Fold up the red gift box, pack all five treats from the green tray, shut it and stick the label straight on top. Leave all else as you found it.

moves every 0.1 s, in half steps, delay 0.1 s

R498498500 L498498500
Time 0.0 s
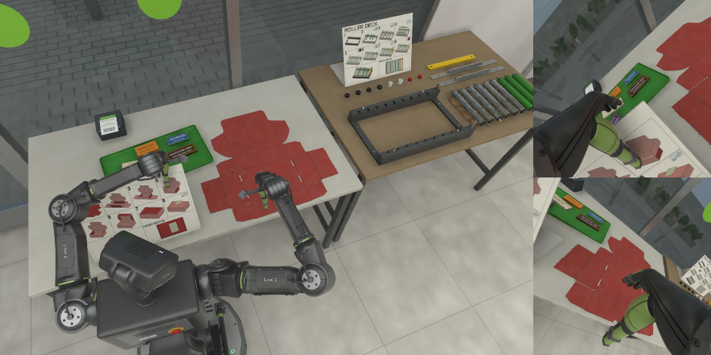C557 R502780419500600500474500597096t515488623i521606624m504606625r487607622l472604602e540743328 L411775439500600500526500403096t515512623i521394624m504394625r487393622l472396602e350747383

R498494500 L498494498
R498482500e500486500 L498484498e502484500
R498468498e500468500 L498468498e502468500
R498454498e500458500 L498454500e504456500
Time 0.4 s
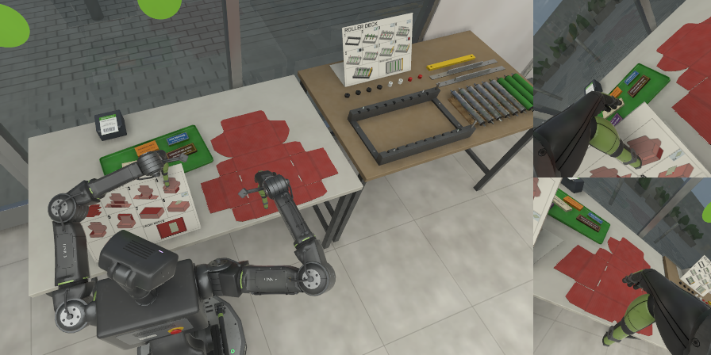C557 R502777419500600500474500597096t515488623i521606624m504606625r487607622l472604602e540742328 L411772439500600500526500403096t515512623i521394624m504394625r487393622l472396602e350746383

R498444500e500458502 L498446500e506452500
R498448500e500458502 L498450500e504456500
R498454498e500458500 L498454498e504458500
R498458498e500460500 L498460498e502460500
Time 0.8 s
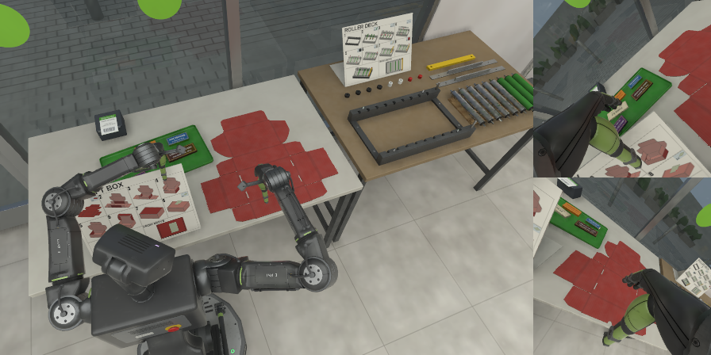C557 R502767419500600500474500597096t515488623i521606624m504606625r487607622l472604602e540733328 L411762439500600500526500403096t515512623i521394624m504394625r487393622l472396602e350736383

R498460500e502462500 L498460498e502460500
R498460500e502462500 L498460500e502460500
R498460498e502462500 L498460500e502460500
R498456498e500460500 L498458498e502458500
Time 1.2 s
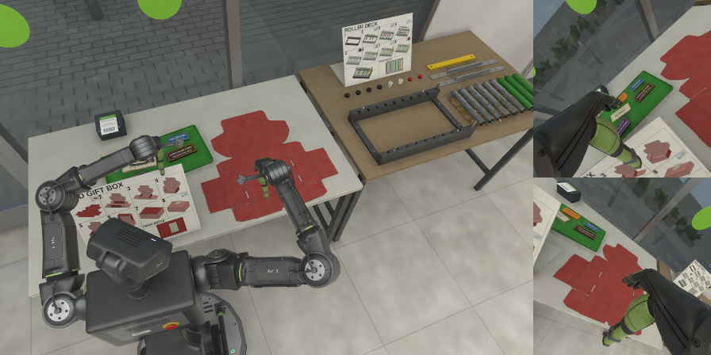C557 R502757419500600500474500597096t515488623i521606624m504606625r487607622l472604602e540722328 L411752439500600500526500403096t515512623i521394624m504394625r487393622l472396602e350725383

R498460498e500460500 L498462498e502462502
R498472500e502464498 L498472498e500468504
hold
hold
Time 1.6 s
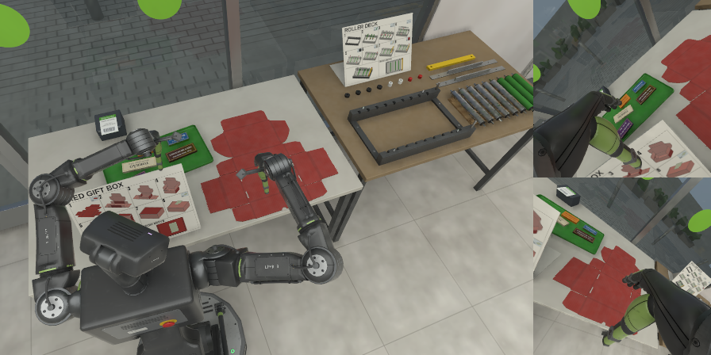C557 R502751419500600500474500597096t515488623i521606624m504606625r487607622l472604602e540716328 L411746439500600500526500403096t515512623i521394624m504394625r487393622l472396602e350719383

R498498498
hold
hold
hold
B500497500
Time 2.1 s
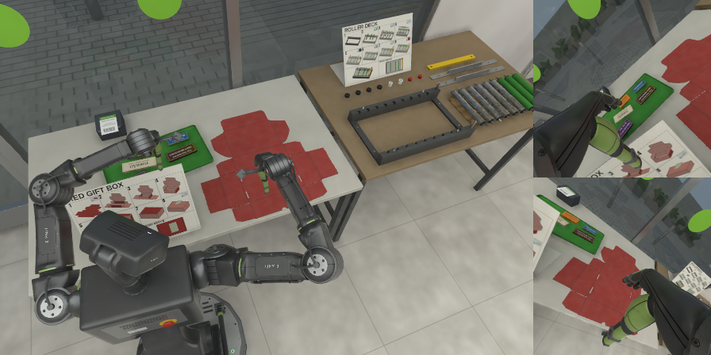C557 R502752419500600500474500597096t515488623i521606624m504606625r487607622l472604602e540715328 L411747439500600500526500403096t515512623i521394624m504394625r487393622l472396602e350719383

B499492501
B498486502
B497480502
B496474502
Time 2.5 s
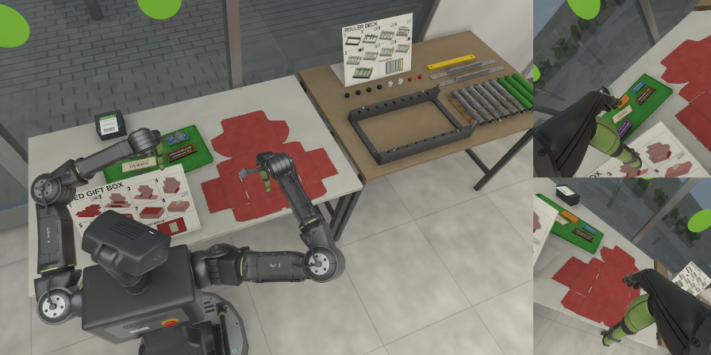C557 R504752420500600500474500597096t515488623i521606624m504606625r487607622l472604602e543715329 L413747439500600500526500404096t515512623i521394624m504394625r487393622l472396602e353719383

B495469503
B494465504
B494460504
B494456505
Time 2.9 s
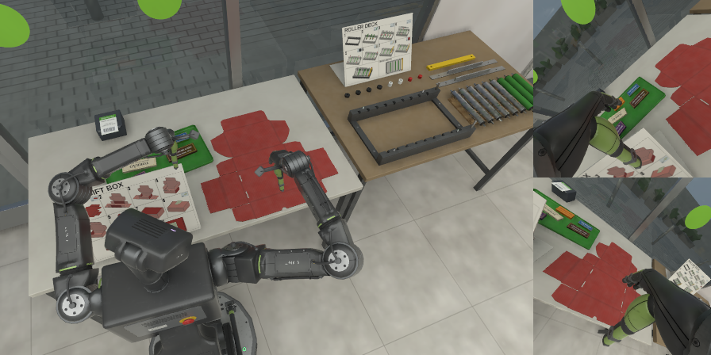C557 R517752422500600500473500596096t515488623i521606624m504606625r487607622l472604602e556715331 L425747440500600500527500404096t515512623i521394624m504394625r487393622l472396602e365719384

B493452505
B492449506
B492446506
B492443506
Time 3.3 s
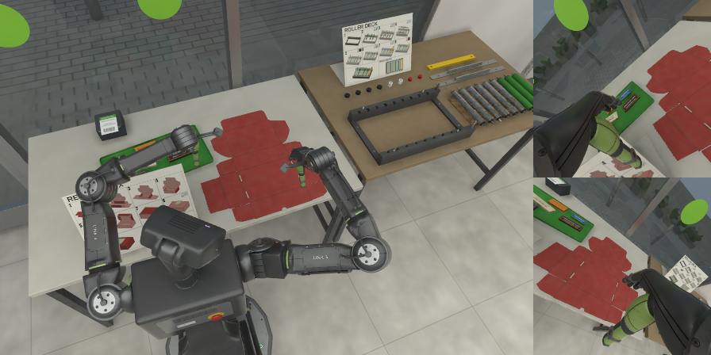C557 R536752426500600500472500596096t515488623i521606624m504606625r487607622l472604602e576715336 L444747443500600500529500404096t515512623i521394624m504394625r487393622l472396602e384719386

B491441506
B491439506
B491438506
B491438507
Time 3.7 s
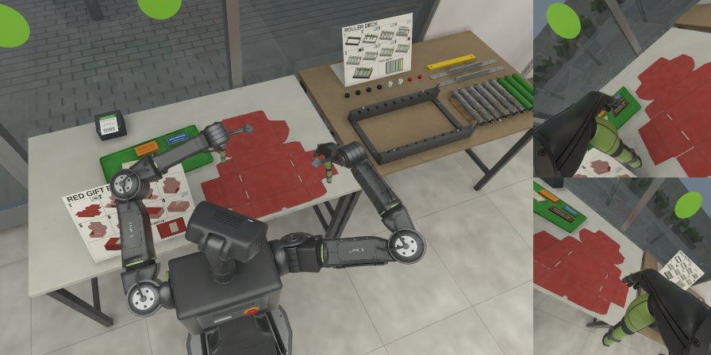C557 R559752431500600500470500595096t515488623i521606624m504606625r487607622l472604602e601715342 L467747446500600500530500405096t515512623i521394624m504394625r487393622l472396602e408719388

B491438507
B491439506
B491440506
B491442506
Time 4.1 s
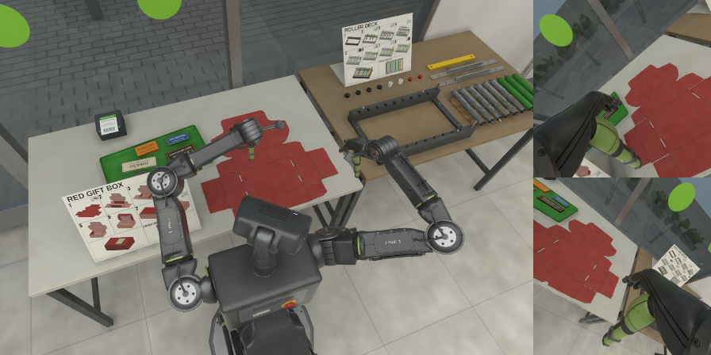C557 R583752437500600500468500595096t515488623i521606624m504606625r487607622l472604602e627715349 L491747451500600500532500405096t515512623i521394624m504394625r487393622l472396602e433719391

B491444506
B492447506
B493449506
B493453505
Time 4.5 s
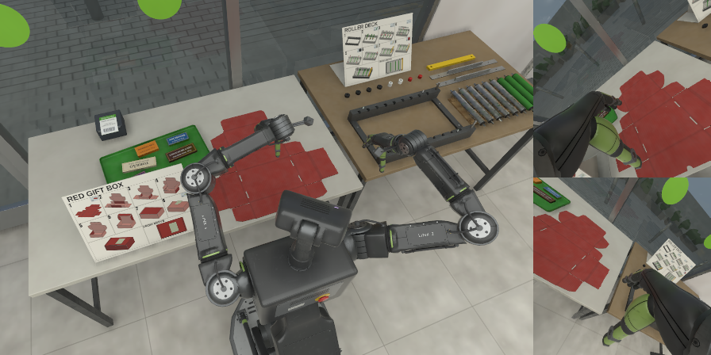C557 R606752442500600500466500594096t515488623i521606624m504606625r487607622l472604602e651715355 L513747454500600500534500406096t515512623i521394624m504394625r487393622l472396602e456719394

B493457504
B494462504
B495466504
B496471503
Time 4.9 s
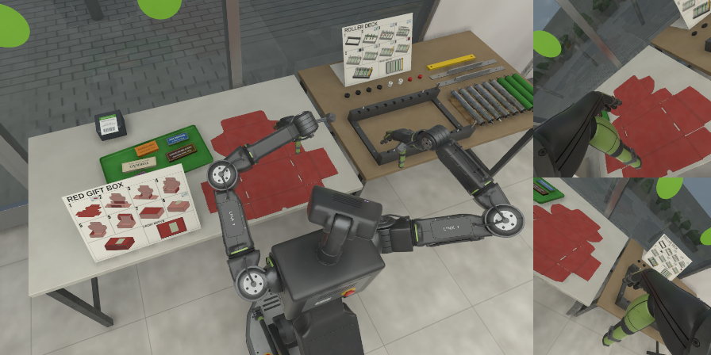C557 R623752447500600500465500594096t515488623i521606624m504606625r487607622l472604602e669715360 L530747458500600500535500406096t515512623i521394624m504394625r487393622l472396602e474719396

B497476502
B498482502
B498487502
B499493501
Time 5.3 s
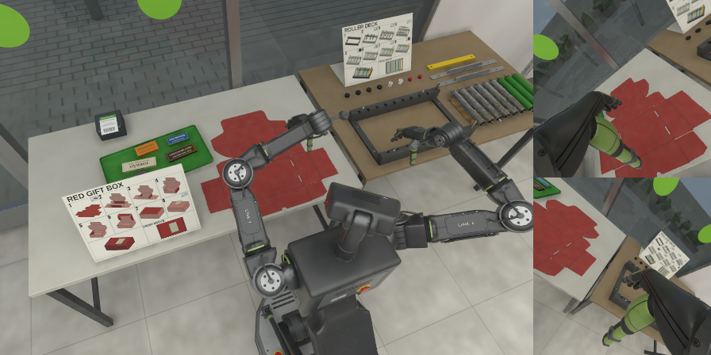C557 R633752450500600500464500593096t515488623i521606624m504606625r487607622l472604602e679715364 L540747460500600500536500407096t515512623i521394624m504394625r487393622l472396602e484719398

hold
hold
hold
hold
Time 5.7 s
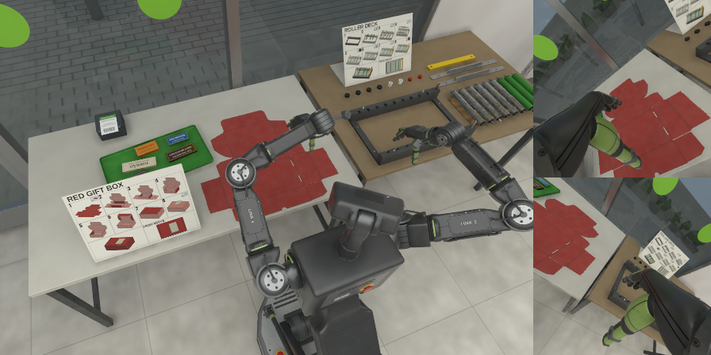C557 R634752451500600500464500593096t515488623i521606624m504606625r487607622l472604602e681715364 L541747460500600500536500407096t515512623i521394624m504394625r487393622l472396602e486719399

hold
hold
hold
hold
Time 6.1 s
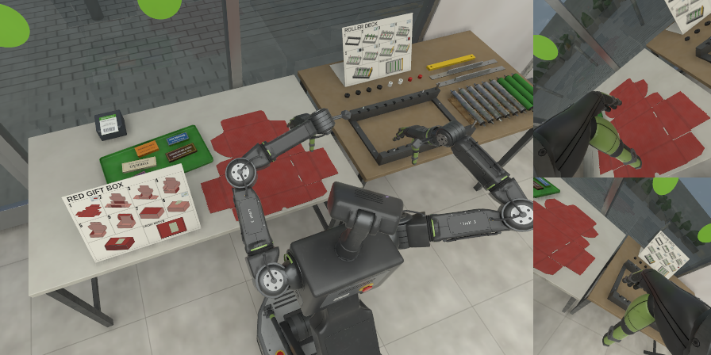C557 R634752451500600500464500593096t515488623i521606624m504606625r487607622l472604602e681715364 L541747461500600500536500407096t515512623i521394624m504394625r487393622l472396602e486719399

hold
L502500498500500498500
L508504500498500490500
L518512500496498476500
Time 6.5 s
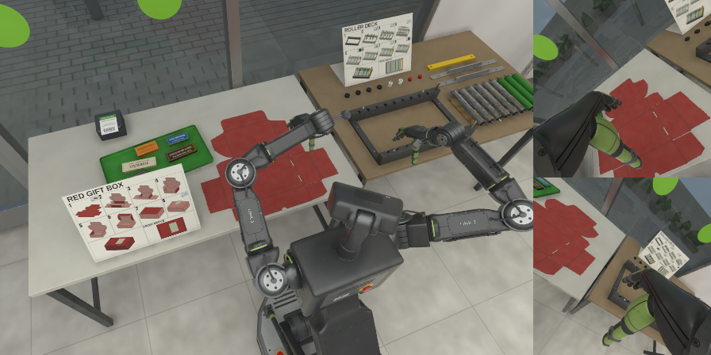C557 R634752451500600500464500593096t515488623i521606624m504606625r487607622l472604602e681715364 L541747461501600500536500407096t515512623i521394624m504394625r487393622l472396602e486719399

L526516500496494464500e486520504
L534518500492492452500e480524502
L544516498488488438500e476534504
L550510498484484426500e472546506
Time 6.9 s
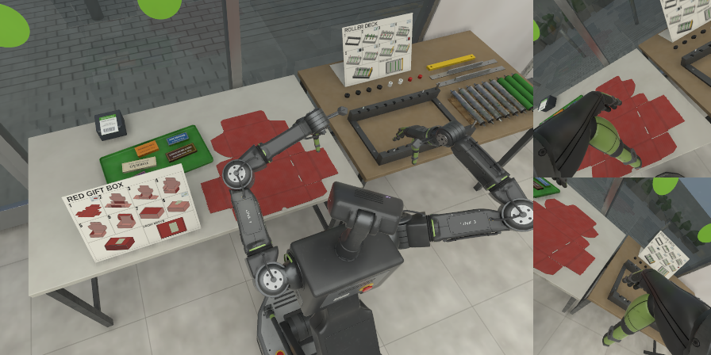C557 R634752451500600500464500593096t515488623i521606624m504606625r487607622l472604602e681715364 L548750461525597496538487408096t515512623i521394624m504394625r487393622l472396602e483723399

L552498498476478416500e470550504
L550482498468472406500e464562500
L540464502460468396500e460568496
L522448510452462388500e456574490
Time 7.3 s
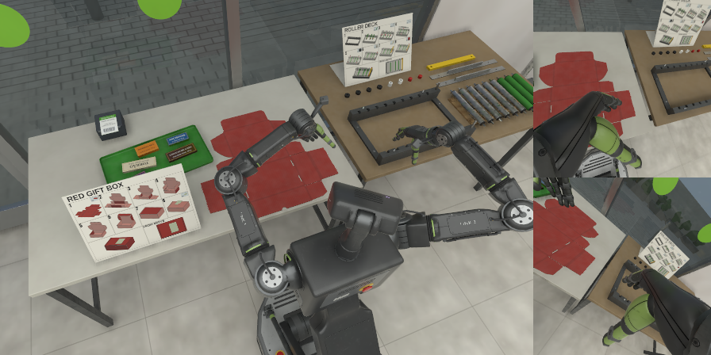C557 R634752451500600500464500593096t515488623i521606624m504606625r487607622l472604602e681715364 L561749460577564491532449420096t515512623i521394624m504394625r487393622l472396602e476734400

L498434520440458382500e458578486
L468426532430458378500e460580482
L432426546422458374500e462586476
L394438556414460372500e462590468
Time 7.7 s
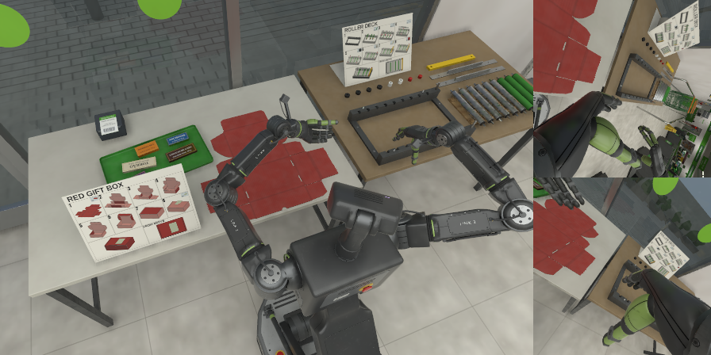C557 R634752451500600500464500593096t515488623i521606624m504606625r487607622l472604602e681716364 L563733466598483509488411457096t515512623i521394624m504394625r487393622l472396602e467750397

L360458564410462370500e462586460
L330486570410466366500e466586454
L310516566414468366500e470582450
L298550558416472366500
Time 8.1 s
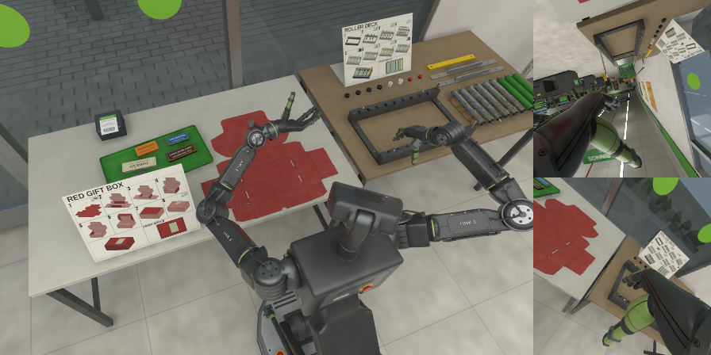C557 R634752451500600500464500593096t515488623i521606624m504606625r487607622l472604602e681715364 L534722481542435563417444496096t515512623i521394624m504394625r487393622l472396602e459768389

L298580542424474366500
L302606526432472370500
L316626508438472374500
L334634490448470382500e484550440
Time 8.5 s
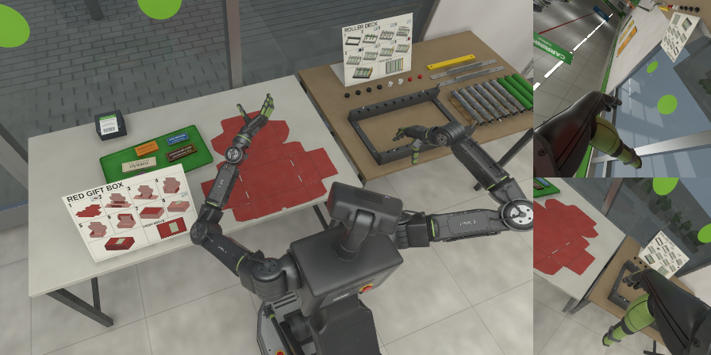C557 R634752451500600500464500593096t515488623i521606624m504606625r487607622l472604602e681715364 L489740493476477594407534485096t515512623i521394624m504394625r487393622l472396602e453783377

L354636476456468390500e486542442
L374632464462468400500e490536446
L394624456468470412500e492530450
L414610454474470426500e492522456
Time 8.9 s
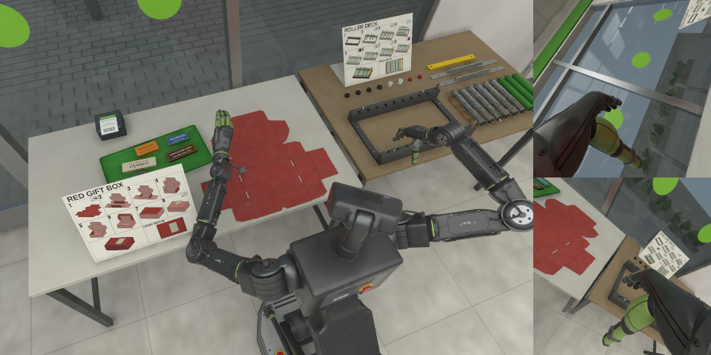C557 R634752451500600500464500593096t515488623i521606624m504606625r487607622l472604602e681715364 L456771489462537585464578449096t515512623i521394624m504394625r487393622l472396602e450792365

L434592456480472438500e494518464
L450574460484476452500e496514470
L464556466488480464500e496508478
L476536476492486476500e498504486
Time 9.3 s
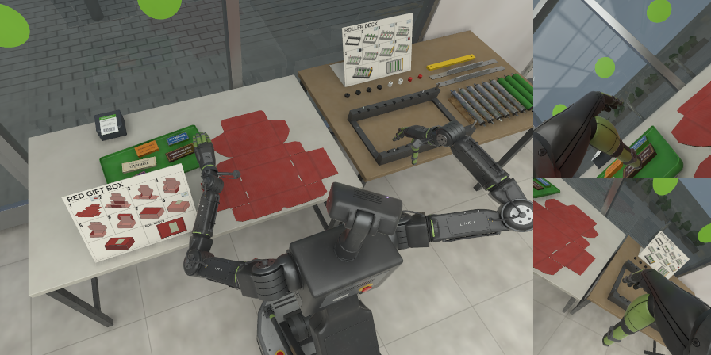C557 R634752451500600500464500593096t515488623i521606624m504606625r487607622l472604602e681715364 L442793479472566570513574435096t515512623i521394624m504394625r487393622l472396602e448796356

L490518488496494488500
L496504496
hold
hold
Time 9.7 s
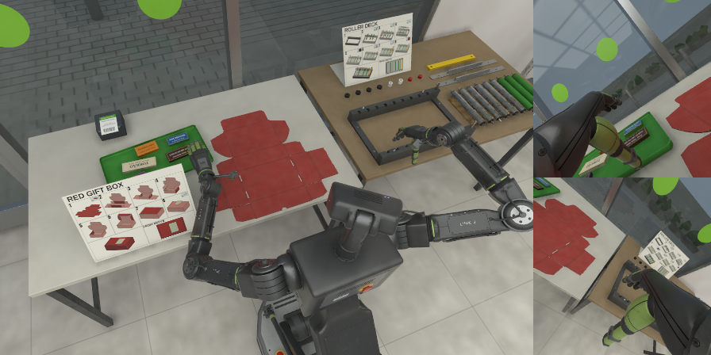C557 R634752451500600500464500593096t515488623i521606624m504606625r487607622l472604602e681715364 L439798476476572566526570433096t515512623i521394624m504394625r487393622l472396602e448797354

hold
hold
hold
L500496498
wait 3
Re504508504
